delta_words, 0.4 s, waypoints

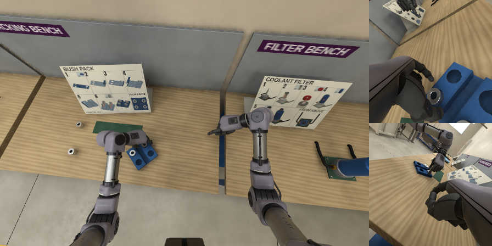R 189 709 223, -18 98 0, -98 -18 0, 0, tips 33 78 94, 26 110 121, 5 40 64, -11 37 58, -27 36 54. L -228 787 177, 0 100 -1, -94 0 -35, 37, tips 15 -11 124, 24 -82 126, 5 -44 74, -11 -40 66, -27 -38 59. Base. Head 0 69. Camera 831, 0 93 36, 100 0 0

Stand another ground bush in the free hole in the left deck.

R right 0t500500500i500500500m500500500r500500500l500499500 L left 49 up 32 near 4 ccw 4t500500500i500500500m500501500r500500500l500500500 B500500500 E500500
